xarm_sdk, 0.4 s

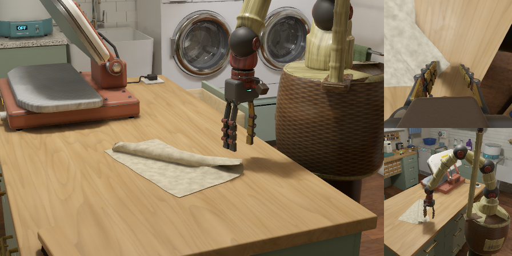R 174 506 960, 1 1 -100, -46 -89 -2, 65. Camera -306 1965 1505, 37 -87 -32, -92 -40 0
arm.set_servo_cartesian([173.6, 506.3, 960.1, -179.1, 0.1, -27.5])
arm.set_gripper_position(417)

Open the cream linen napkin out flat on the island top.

arm.set_servo_cartesian([177.9, 519.1, 935.6, -179.2, 0.2, -31.4])
